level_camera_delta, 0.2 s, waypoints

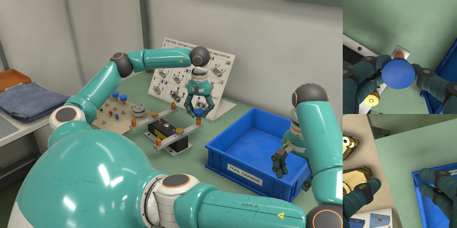R 292 591 626, 0 100 0, -61 0 79, 51, tips 0 -34 145, 12 34 147, -12 34 147. L 79 653 1068, -1 100 2, 93 1 -36, 21, tips 0 20 145, 12 -19 147, -12 -18 146. Camera 774, -2 52 85, 100 4 0

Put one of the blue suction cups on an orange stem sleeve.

R500500500t500500500i500500500m500500500 L500500500500500500485t500486495i500512496m500510497
